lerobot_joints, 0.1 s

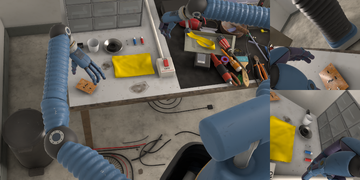R joints 95 95 -82 122 81 -57 18, 574 -547 160, 0 0 -100, 97 22 0, 0, tips 16 31 144, 15 52 142, 6 34 81, -9 31 71. L joints 92 -1 -82 53 111 -107 -113, 794 -157 89, 6 0 -100, 99 15 6, 101, tips 16 -7 147, 24 -122 139, 6 -124 142, -15 -147 125. Torso joints 235. Camera 142 472 1370, 27 -47 -84, -82 -57 5
{"right_j1.pos": 94.6, "right_j2.pos": 94.7, "right_j3.pos": -82.5, "right_j4.pos": 122.4, "right_j5.pos": 81.4, "right_j6.pos": -57.3, "right_j7.pos": 17.6, "right_grip.pos": 0, "right_thumb_x.pos": 16.2, "right_thumb_y.pos": 31.3, "right_thumb_z.pos": 144.0, "right_index_x.pos": 15.1, "right_index_y.pos": 52.0, "right_index_z.pos": 142.1, "right_middle_x.pos": 6.1, "right_middle_y.pos": 34.5, "right_middle_z.pos": 81.1, "right_ring_x.pos": -8.7, "right_ring_y.pos": 31.1, "right_ring_z.pos": 70.5, "left_j1.pos": 92.2, "left_j2.pos": -0.5, "left_j3.pos": -81.7, "left_j4.pos": 52.8, "left_j5.pos": 110.7, "left_j6.pos": -107.3, "left_j7.pos": -113.4, "left_grip.pos": 87, "left_thumb_x.pos": 16.4, "left_thumb_y.pos": -6.6, "left_thumb_z.pos": 147.4, "left_index_x.pos": 23.6, "left_index_y.pos": -122.2, "left_index_z.pos": 138.8, "left_middle_x.pos": 5.7, "left_middle_y.pos": -124.0, "left_middle_z.pos": 141.8, "left_ring_x.pos": -15.3, "left_ring_y.pos": -147.3, "left_ring_z.pos": 125.2, "t1.pos": 235.4}

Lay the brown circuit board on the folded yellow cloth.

{"right_j1.pos": 94.6, "right_j2.pos": 94.7, "right_j3.pos": -82.4, "right_j4.pos": 122.3, "right_j5.pos": 81.4, "right_j6.pos": -57.3, "right_j7.pos": 17.6, "right_grip.pos": 0, "right_thumb_x.pos": 15.0, "right_thumb_y.pos": 30.3, "right_thumb_z.pos": 143.6, "right_index_x.pos": 15.1, "right_index_y.pos": 52.1, "right_index_z.pos": 142.4, "right_middle_x.pos": 5.1, "right_middle_y.pos": 34.5, "right_middle_z.pos": 80.1, "right_ring_x.pos": -8.7, "right_ring_y.pos": 31.5, "right_ring_z.pos": 70.4, "left_j1.pos": 92.0, "left_j2.pos": -0.5, "left_j3.pos": -81.8, "left_j4.pos": 53.0, "left_j5.pos": 110.6, "left_j6.pos": -107.2, "left_j7.pos": -113.3, "left_grip.pos": 90, "left_thumb_x.pos": 16.4, "left_thumb_y.pos": -2.6, "left_thumb_z.pos": 146.4, "left_index_x.pos": 23.6, "left_index_y.pos": -122.2, "left_index_z.pos": 138.8, "left_middle_x.pos": 5.7, "left_middle_y.pos": -124.1, "left_middle_z.pos": 141.5, "left_ring_x.pos": -15.1, "left_ring_y.pos": -146.8, "left_ring_z.pos": 124.9, "t1.pos": 235.4}
